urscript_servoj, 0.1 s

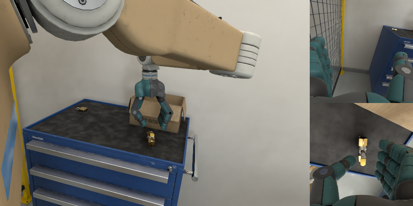R joints -8 81 104 75 -88 126, 338 -583 1060, -6 -8 -99, -42 -90 10, 51, tips 0 -27 180, 43 50 184, 14 50 184, -14 50 184, -43 50 184. L joints 5 34 65 131 -59 -6, 563 334 995, 70 -71 -7, -69 -70 18, 156, tips 0 97 180, 43 -93 183, 14 -93 183, -14 -93 183, -43 -93 183. Torso joints 680. Camera -247 -195 1381, 78 -54 -32, -53 -84 11
servoj([-0.1453, 1.4111, 1.8109, 1.3140, -1.5429, 2.2044]) # right
rq_move(171) # right
set_thumb([0.000, -0.027, 0.180]) # right
set_index([0.043, 0.050, 0.184]) # right
set_middle([0.014, 0.050, 0.184]) # right
set_ring([-0.014, 0.050, 0.184]) # right
set_little([-0.043, 0.050, 0.184]) # right
servoj([0.0786, 0.5910, 1.1350, 2.2853, -1.0211, -0.1126]) # left
rq_move(0) # left
set_thumb([0.000, 0.097, 0.180]) # left
set_index([0.043, -0.093, 0.183]) # left
set_middle([0.014, -0.093, 0.183]) # left
set_ring([-0.014, -0.093, 0.183]) # left
set_little([-0.043, -0.093, 0.183]) # left
set_torso([0.680])

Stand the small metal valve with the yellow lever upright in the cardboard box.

servoj([-0.1392, 1.3758, 1.8011, 1.2904, -1.5589, 2.1929]) # right
rq_move(172) # right
set_index([0.043, 0.050, 0.183]) # right
set_middle([0.014, 0.050, 0.183]) # right
set_ring([-0.014, 0.050, 0.183]) # right
set_little([-0.043, 0.050, 0.183]) # right
servoj([0.0795, 0.5905, 1.1337, 2.2855, -1.0219, -0.1135]) # left
